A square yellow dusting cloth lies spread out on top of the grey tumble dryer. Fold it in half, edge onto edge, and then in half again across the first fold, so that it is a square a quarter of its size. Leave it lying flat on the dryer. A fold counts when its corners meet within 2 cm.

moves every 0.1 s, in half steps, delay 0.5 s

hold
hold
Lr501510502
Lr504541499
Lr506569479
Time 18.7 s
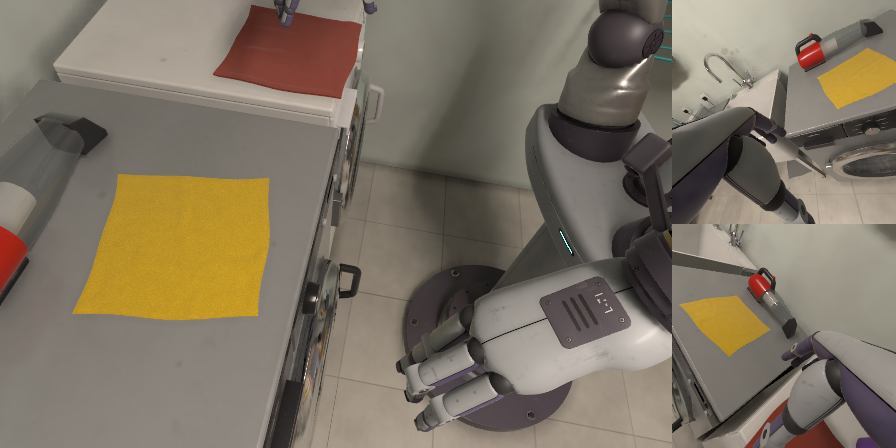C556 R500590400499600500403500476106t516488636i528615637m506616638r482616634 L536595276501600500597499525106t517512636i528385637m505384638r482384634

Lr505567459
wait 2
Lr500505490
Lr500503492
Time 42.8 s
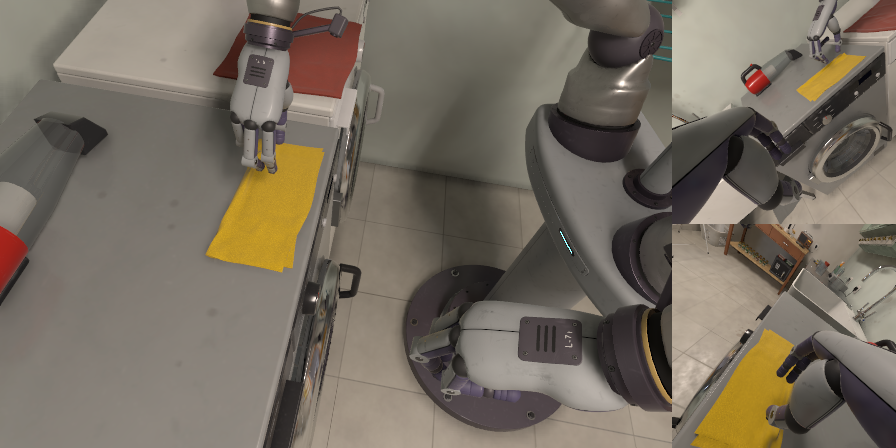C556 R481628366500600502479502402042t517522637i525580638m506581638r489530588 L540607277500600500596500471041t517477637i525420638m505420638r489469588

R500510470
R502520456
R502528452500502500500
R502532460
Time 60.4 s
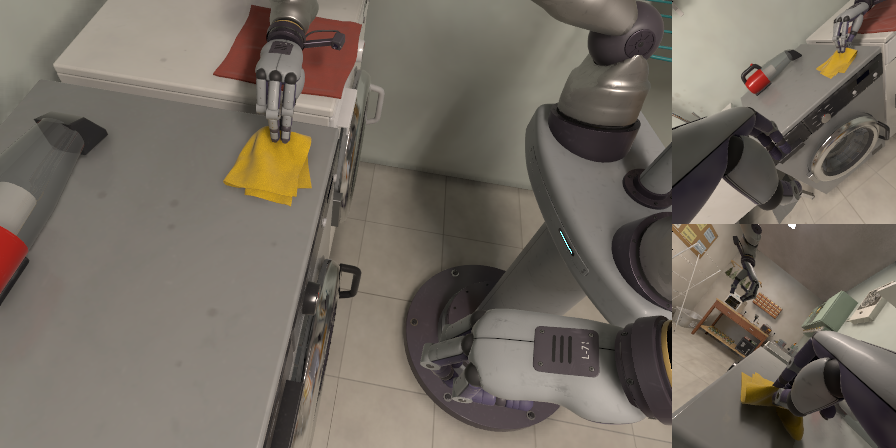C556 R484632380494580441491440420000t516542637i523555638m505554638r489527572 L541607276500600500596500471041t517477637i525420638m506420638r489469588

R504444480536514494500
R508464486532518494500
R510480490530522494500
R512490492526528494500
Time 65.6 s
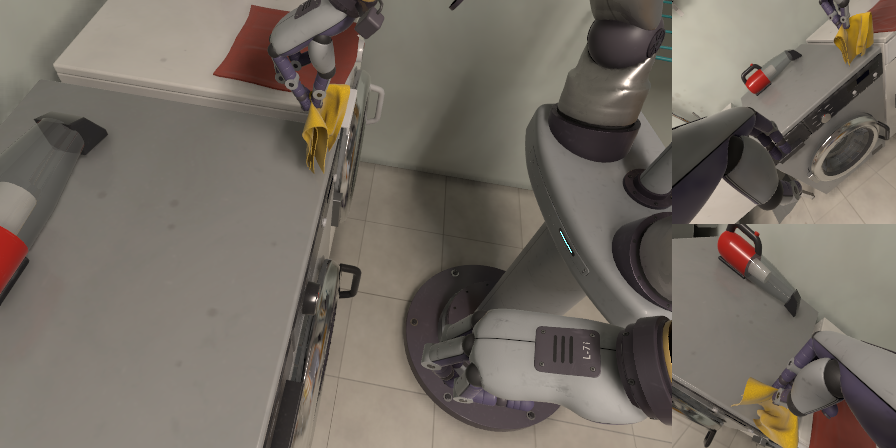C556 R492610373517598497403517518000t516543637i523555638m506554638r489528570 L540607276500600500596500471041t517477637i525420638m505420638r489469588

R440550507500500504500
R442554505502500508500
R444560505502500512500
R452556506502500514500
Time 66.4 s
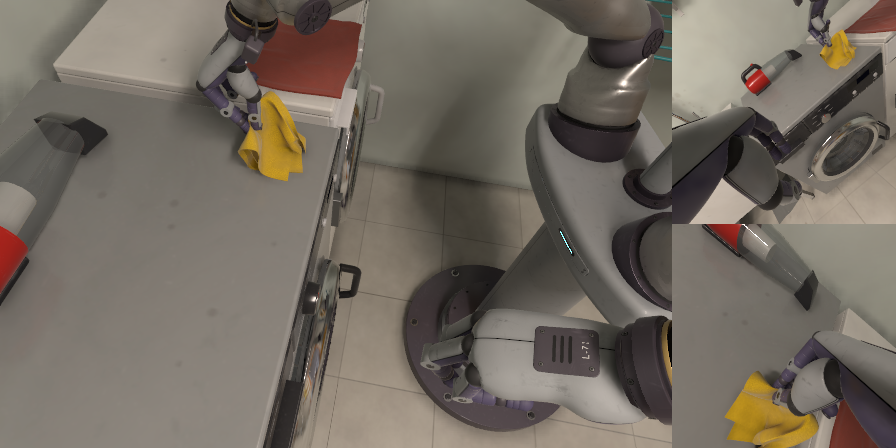C556 R469628376528596495406529517000t516543637i523555638m506554638r489528570 L541607276500600500596500471041t517477637i525420638m505420638r489469588

hold
hold
hold
hold
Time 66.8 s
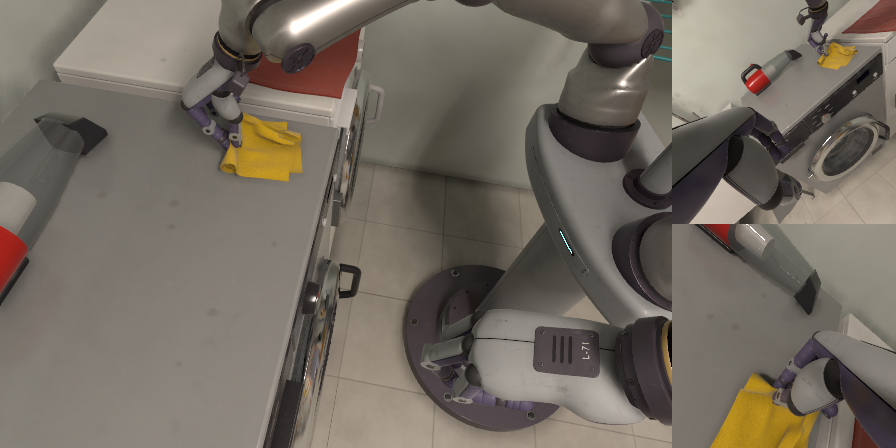C556 R461636377521598497404521517000t516543637i523555638m505554638r489528570 L541607276500600500596500471041t517477637i525420638m506420638r489469588

hold
Rt505538481i498479490m500483489r500500501
R498500500t503520491i500496498m500496495r500500507
Rt501496498i501513501m500513499r500501510
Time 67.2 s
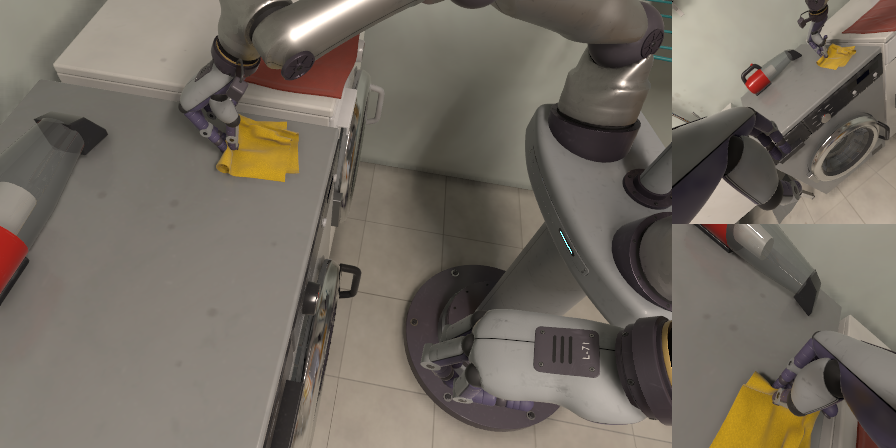C556 R461637377520598497404521517000t516543637i523555638m506554638r489528570 L541607276500600500596500471041t517477637i525420638m505420638r489469588

R498500500t501485500i501513499m500518500r500502510
R494500500500500504500t500482501i502517499m500519501r500502510
R492500502500500508500t500488501i501510499m500510501r500502508
R488500504502502512500t500496500m500503500
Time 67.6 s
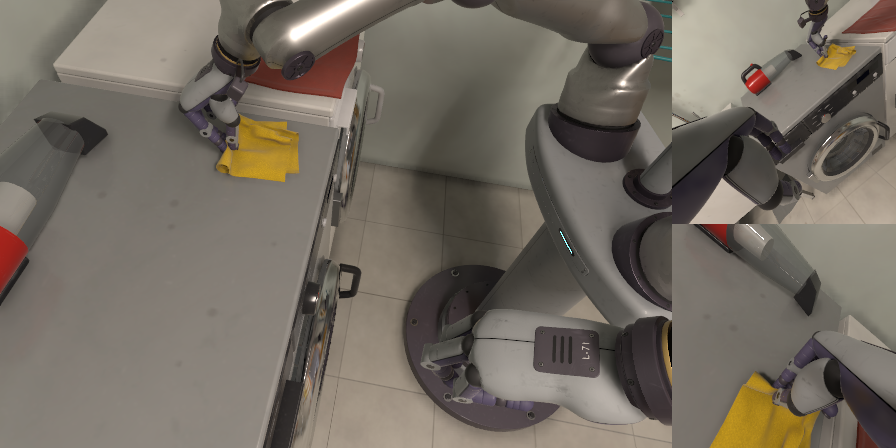C556 R461637377520598497404521517000t516543637i523556638m506555638r489528571 L541607276500600500596500471041t517477637i525420638m505420638r489469588

R482500502504502516500m500499500
R478500500504500516500r500500501
R478496502502500516500t500501500
R478496502502500514500
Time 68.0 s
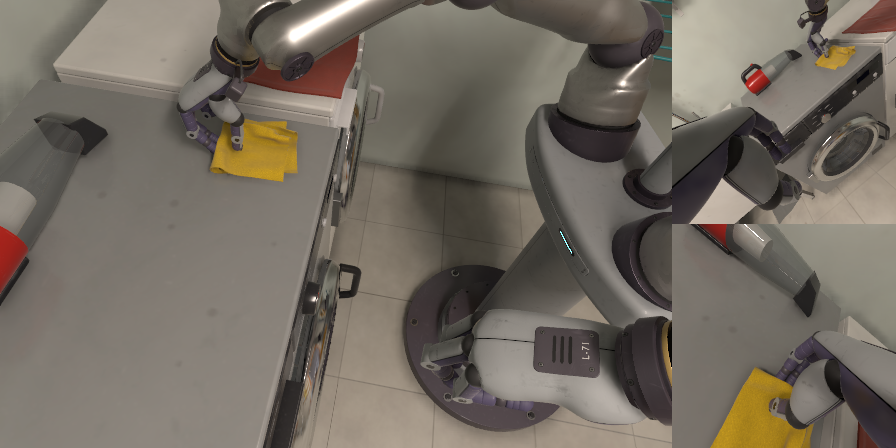C556 R460637377518598497403519517028t516529637i524573638m505575638r489530585 L541607276500600500596500471041t517477637i525420638m506420638r489469588

R484492502502500514500
R492480500502500512500
R502464500502500510500
R522456500
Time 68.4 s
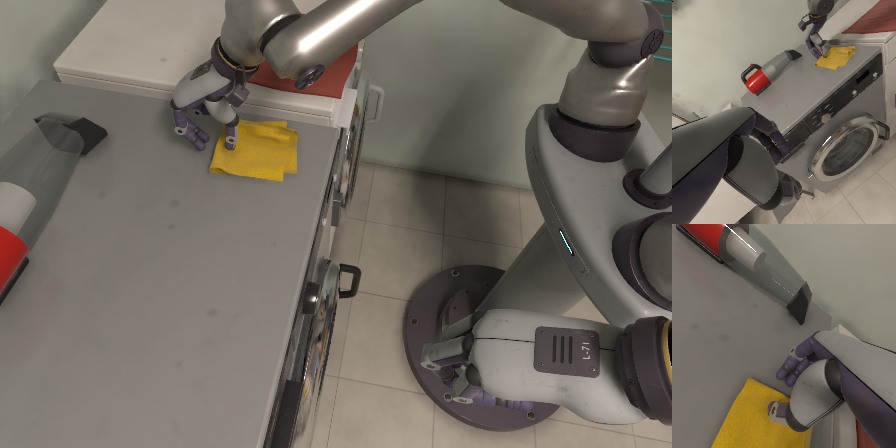C556 R455637378508600499402508518031t517527637i525575638m505575638r489531588 L541607276500600500596500471041t517477637i525420638m506420638r489469588

R546456504500500500500
R570466507498500496500
R582482509
R568494507500500496500
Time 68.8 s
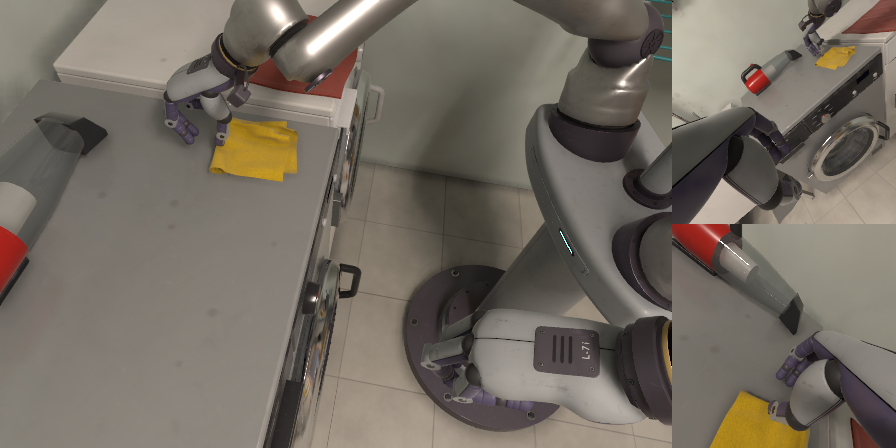C556 R452632378497600501402497518030t517528637i525575638m505575638r489531588 L541607276500600501596500471041t517477637i525420638m505420638r489469588

R546500504
R524502502500500496500
hold
hold
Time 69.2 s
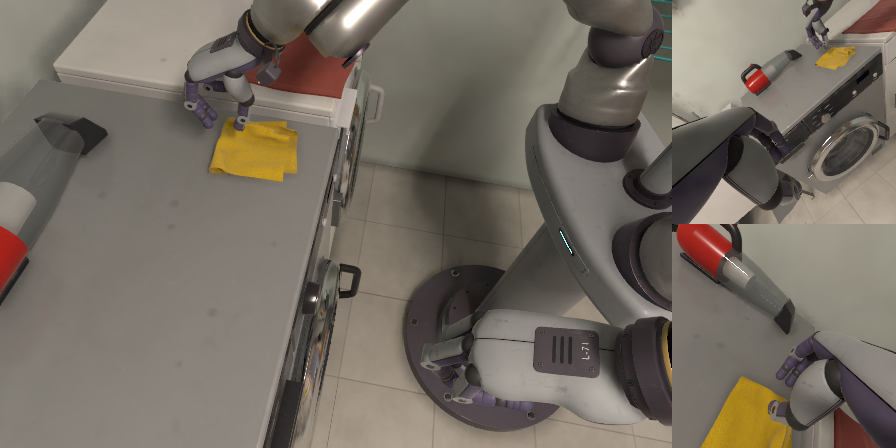C556 R463625379498600500402498518030t517528637i525575638m505575638r489531588 L541607276500600501596500471041t517477637i525420638m506420638r489469588

hold
R504526494500498498500t500495500i500504500m500505500
R508550490
R506560494500498498500
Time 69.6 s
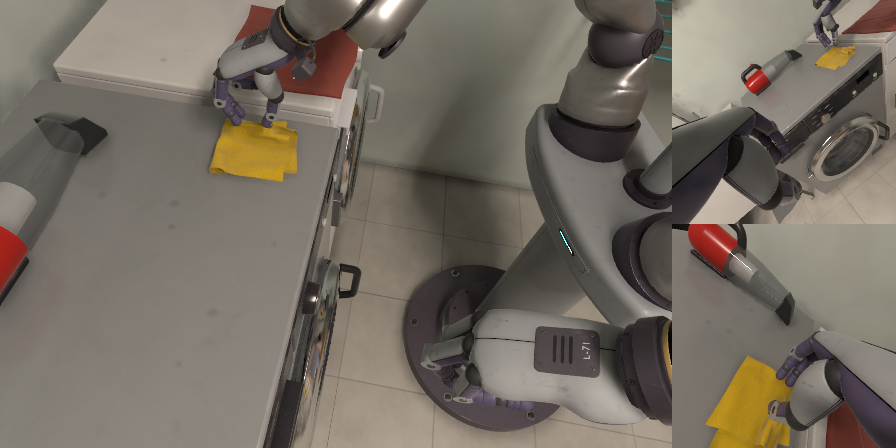C556 R472625380500600500402500518030t517528637i525575638m505575638r489531588 L541607276500600501596500471041t517477637i525420638m506420638r489469588

R506550502
R504534510i500501500
R504516520
R504504526
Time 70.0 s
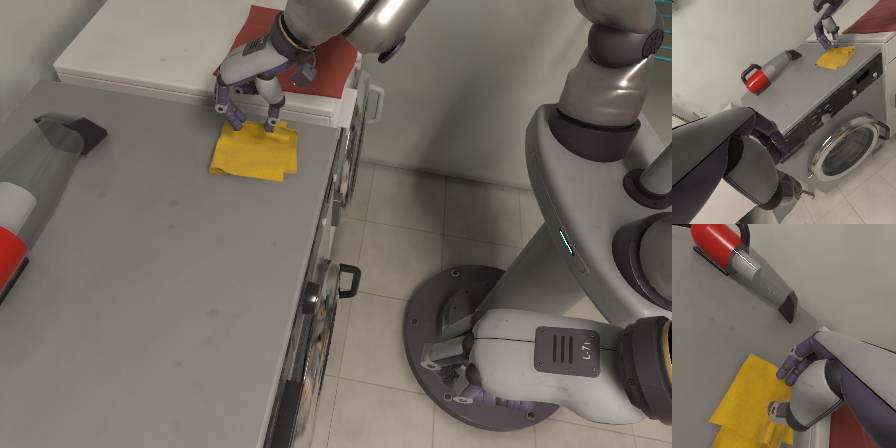C556 R473630379501600500401501517037t517525637i525578638m505579638r489531588 L541607276500600500596500471041t517477637i525420638m505420638r489469588

R506502530
R506502532
R506500532
R504500530
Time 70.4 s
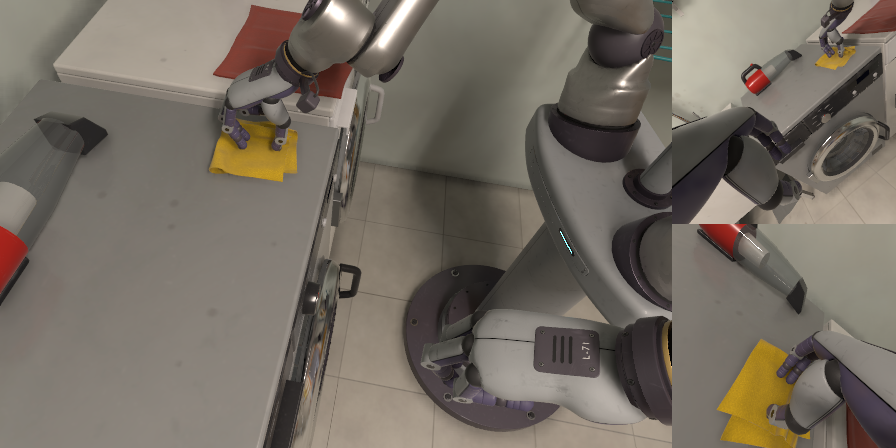C556 R474638381501600500401501516040t517524637i525580638m505580638r489531588 L541607276500600501596500471041t517477637i525420638m506420638r489469588

R504502528
R504500524
R504500520
hold
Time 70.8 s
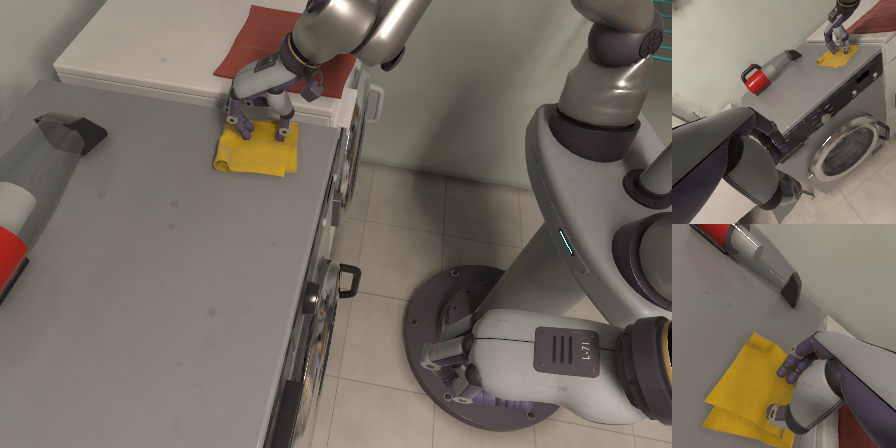C556 R475638387501600500401501516040t517524637i525580638m506580638r489531588 L541607276500600501596500471041t517477637i525420638m505420638r489469588

hold
hold
hold
R498488498500498500500t500494500i501505500m500506500
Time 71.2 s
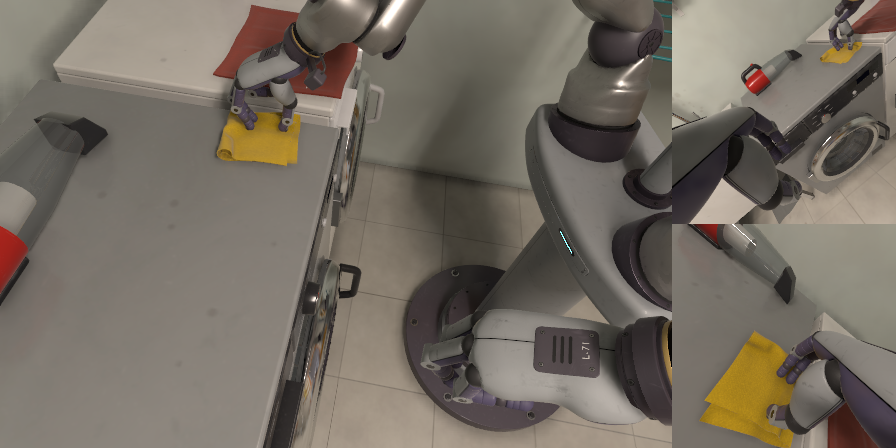C556 R476638393501600500401501516040t517524637i525580638m506580638r489531588 L541607276500600501596500471041t517477637i525420638m505420638r489469588

R498474492500496500500t500488500i501511500m500511500
R494468476498494500500t500489500i501510500m500511500
R490470464500494500500m500506500
R486480454500494500500
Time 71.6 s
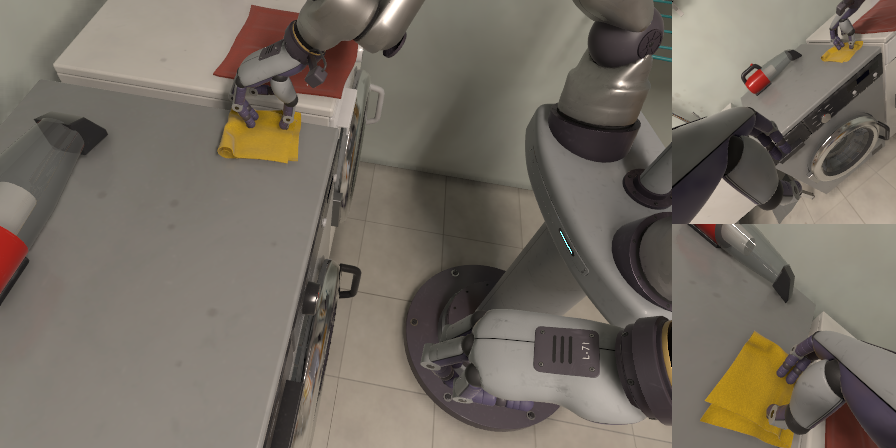C556 R476638393501600500401501516040t517524637i525580638m505580638r489531588 L541607276500600500596500471041t517477637i525420638m505420638r489469588

R486488450500496500500i500501500
R490500460500496500500
R494504474500496500500
R498506488
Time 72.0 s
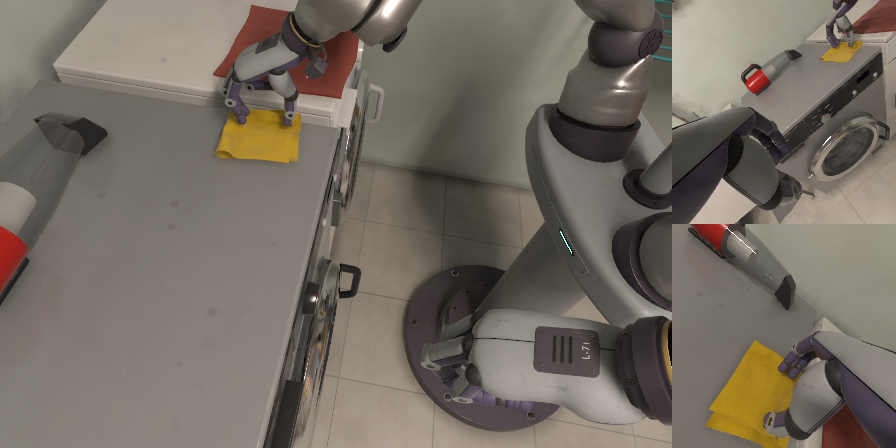C556 R475633388501600500401501513063t516512637i526591638m505591638r489531588 L541607276500600500596500471041t517477637i525420638m505420638r489469588

hold
hold
hold
R492506502500500492500t500498500i500502500m500502500
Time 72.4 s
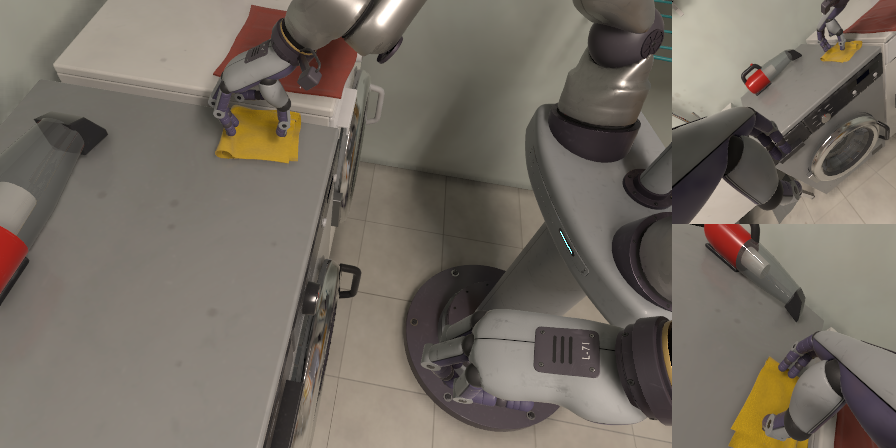C556 R473632380502600500400502509064t516511637i526591638m505591638r489531588 L541607276500600500596500471041t517477637i525420638m506420638r489469588

R486514502498500484500
R486522500498500486500m500502500
R486522500500500494500
R486522500
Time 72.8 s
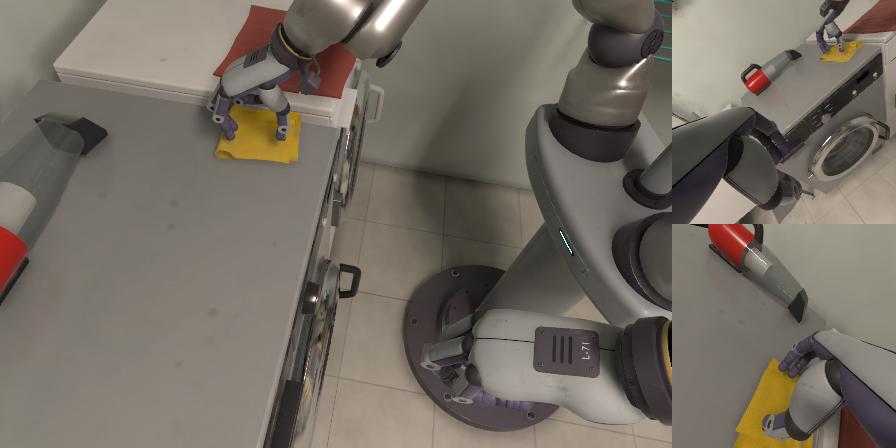C556 R473632379501600500400501509064t516511637i526591638m505591638r489531588 L541607276500600500596500471041t517477637i525420638m505420638r489469588

R490522502
R494518504502500510500
R500516500502500518500
R504514490500500512500i500501500
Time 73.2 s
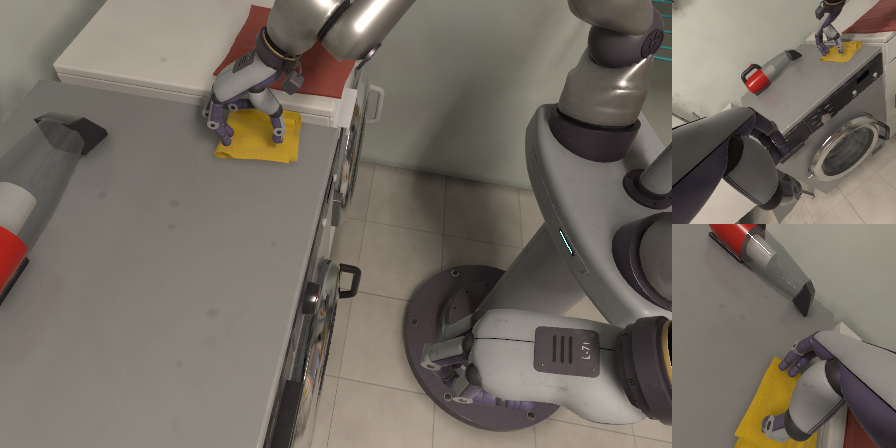C556 R470636380510599499401510509068t516510637i526593638m506594638r489531588 L541607276500600500596500471041t517477637i525420638m506420638r489469588

R504510478
R502510464
R502508452m500501500
R503508446
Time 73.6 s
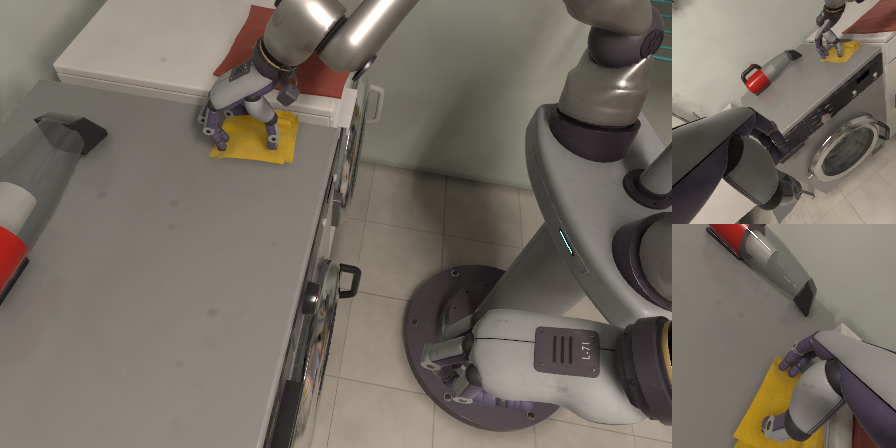C556 R468639380503600500400503509067t516510637i526593638m506593638r489531588 L541607276500600501596500471041t517477637i525420638m506420638r489469588

R503508442
R501508446m500501501
R500508448i500501501
R502508458
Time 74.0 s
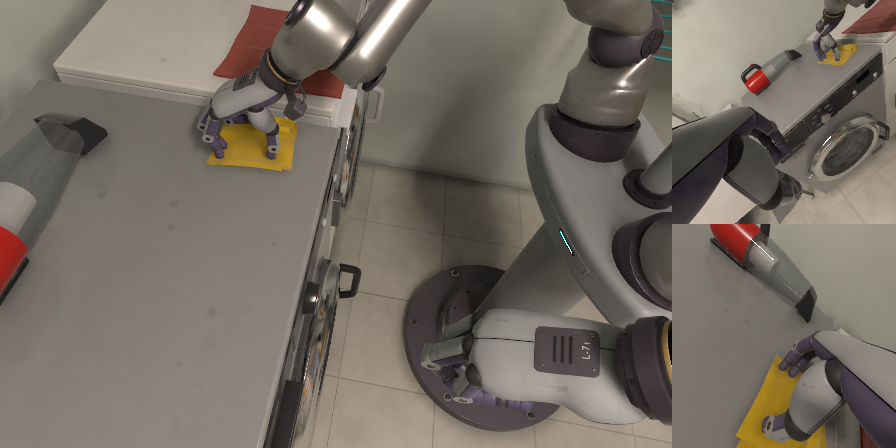C556 R468639373501600500400501509067t516510637i526593638m506593637r489531588 L541607276500600500596500471041t517477637i525420638m506420638r489469588

R502510470t500499501m500501501
R502510484
hold
Rt501503500i500501500m500498500r500500499
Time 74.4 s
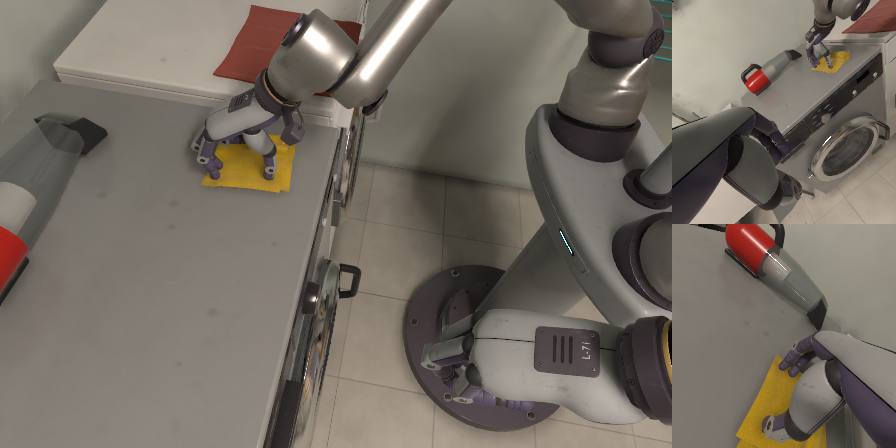C556 R468639362501600500400501509068t516510637i526594638m506594638r489531588 L541607276500600500596500471041t517477637i525420638m505420638r489469588

Rt501510499i500498499m500495499r500499496
Rt501517498i500494499m500491498r500498495
Rt501519497i499491499m500489498r500499495
Rt500511499i499492500m500491499r500499495
